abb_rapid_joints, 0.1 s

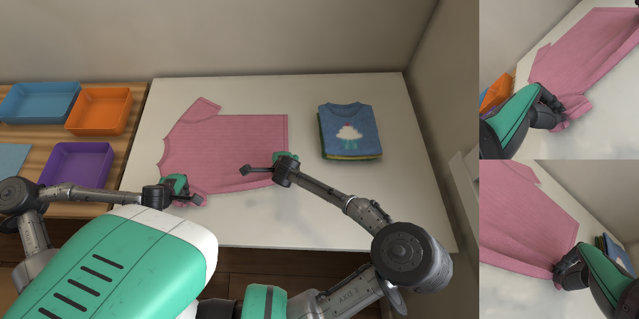R joints -10 133 27 121 81 -42 66, 567 -204 801, -3 0 -100, 100 6 -3, 0, tips 13 38 125, 20 51 126, 4 51 125, -12 47 122, -28 49 109. L joints 121 46 -93 137 61 -91 94, 469 77 803, 0 0 -100, -100 -7 0, 0, tips 15 -40 125, 21 -53 126, 5 -51 126, -12 -47 122, -28 -49 109. Torso joints 82. Base. Camera 89 -221 1642, 53 15 -84, 13 -99 -9
T_ROB_R: MoveAbsJ [-10.1,133.5,27.5,121.2,80.9,-41.7,66.2], vmax, fine, tool0;
T_ROB_R: g_MoveTo 0.0;
T_ROB_R: Set_thumb [13.1,38.4,124.6];
T_ROB_R: Set_index [19.8,51.3,125.8];
T_ROB_R: Set_middle [4.5,50.8,124.9];
T_ROB_R: Set_ring [-12.5,47.2,122.0];
T_ROB_R: Set_little [-27.7,49.0,109.4];
T_ROB_L: MoveAbsJ [121.3,46.4,-93.4,136.5,60.7,-90.5,94.1], vmax, fine, tool0;
T_ROB_L: g_MoveTo 0.0;
T_ROB_L: Set_thumb [14.6,-39.5,125.2];
T_ROB_L: Set_index [20.8,-52.7,126.2];
T_ROB_L: Set_middle [4.6,-50.9,125.6];
T_ROB_L: Set_ring [-12.4,-47.3,122.0];
T_ROB_L: Set_little [-28.0,-49.1,109.4];
Set_torso [81.8];
Set_base [0.0,0.0,0.0];

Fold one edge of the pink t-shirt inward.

T_ROB_R: MoveAbsJ [-11.7,133.7,31.0,117.1,89.0,-45.1,58.7], vmax, fine, tool0;
T_ROB_R: Set_thumb [19.2,69.6,110.1];
T_ROB_R: Set_index [19.5,32.7,117.5];
T_ROB_R: Set_middle [4.9,44.0,121.4];
T_ROB_R: Set_little [-27.6,49.0,109.4];
T_ROB_L: MoveAbsJ [122.7,46.0,-91.4,134.0,64.6,-91.1,91.8], vmax, fine, tool0;
T_ROB_L: Set_thumb [18.6,-72.2,109.6];
T_ROB_L: Set_index [19.3,-32.9,117.4];
T_ROB_L: Set_middle [4.9,-42.2,121.0];
T_ROB_L: Set_ring [-12.4,-48.1,121.9];
T_ROB_L: Set_little [-28.0,-49.0,109.4];
